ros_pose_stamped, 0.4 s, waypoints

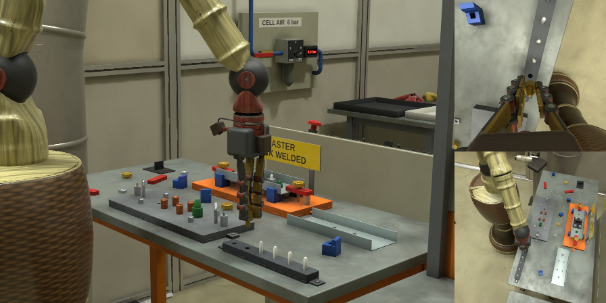R 455 -310 100, 0 0 -100, -88 -47 0, 18. Base. Camera -264 -1592 530, 45 87 -20, 89 -46 0
pose: {position: {x: 0.4551, y: -0.3103, z: 0.0997}, orientation: {x: -0.857, y: 0.516, z: 0.001, w: 0.001}}
gripper: {position: 0.0180}
base: {forward: 0.0000, left: 0.0000, turn_left: 0.000}

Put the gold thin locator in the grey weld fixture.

pose: {position: {x: 0.4422, y: -0.1602, z: 0.0967}, orientation: {x: -0.857, y: 0.516, z: 0.001, w: 0.001}}
gripper: {position: 0.0137}
